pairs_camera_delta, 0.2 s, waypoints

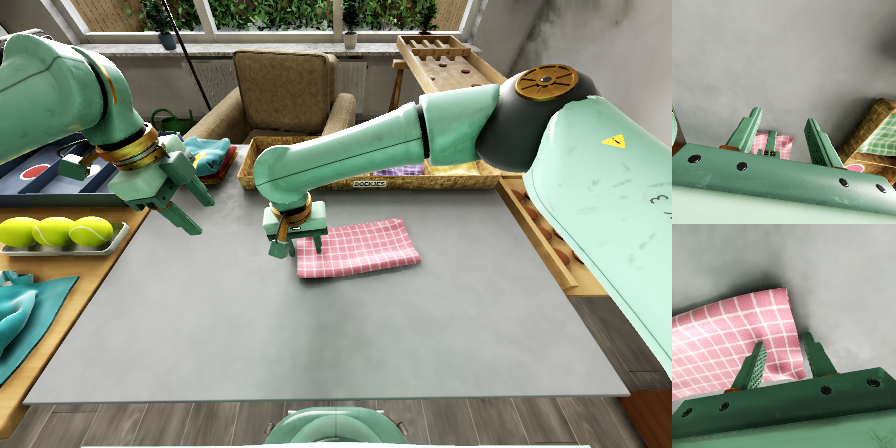R -68 54 493, 5 62 78, -99 12 -2, 48. L -243 -18 400, 17 61 77, -1 -78 62, 57. Base. Head 0 52. Camera 1206, 0 -62 -78

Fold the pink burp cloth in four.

R: position x=+1 y=+4 z=+4 rotation rx=+0.0 ry=-0.4 rz=+0.3 grip=-5 | L: position x=+0 y=+0 z=+0 rotation rx=-0.2 ry=+0.0 rz=-0.1 | base forward=+0 left=+0 turn_left=+0.0 | head pan=-0.1 tilt=+0.0
